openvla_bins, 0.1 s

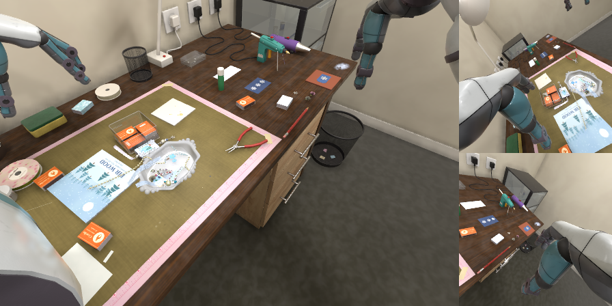R 282 -188 508, 1 67 74, 34 -70 63, 101, tips 21 -3 153, 30 119 155, 6 118 154. L -360 -122 467, 1 67 75, -61 59 -52, 119, tips 21 14 152, 30 -130 154, 6 -130 154. Camera 475, 0 -67 -74

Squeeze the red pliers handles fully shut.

114 131 132 128 118 117 198 128 121 127 128 132 127 128 129 128 122 128 128 128 128 128 255 128 128 128 128 128 128 128 128 128
